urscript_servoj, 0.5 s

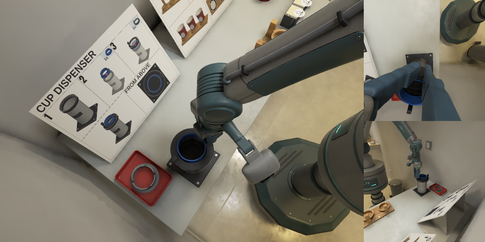R joints -48 33 106 0 40 -37, 391 396 174, 0 0 -100, -100 8 0, 11. Torso joints 199. Base. Camera 278 534 755, 32 -17 -93, -63 -77 -7
servoj([-0.8331, 0.5825, 1.8492, -0.0023, 0.7011, -0.6543])
rq_move(224)
set_torso([0.199])
set_base([0.000, 0.000, 0.0000])

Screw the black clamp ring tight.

servoj([-0.9448, 0.5847, 1.8469, -0.0033, 0.6979, 0.4844])
rq_move(255)
set_base([0.000, 0.000, 0.0002])
